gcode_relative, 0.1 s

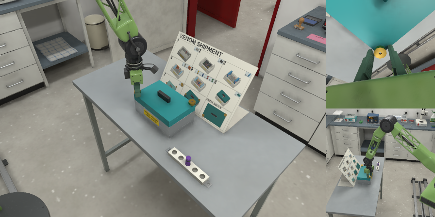R 798 195 108, 0 -1 -100, 2 -100 1, 37. Base. Camera 765 -669 818, 12 72 -68, 98 -17 -1

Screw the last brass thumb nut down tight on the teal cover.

G91 G1 X0.2 Y0.9 Z-0.2 A0.0 B0.0 C-0.5 S0.3
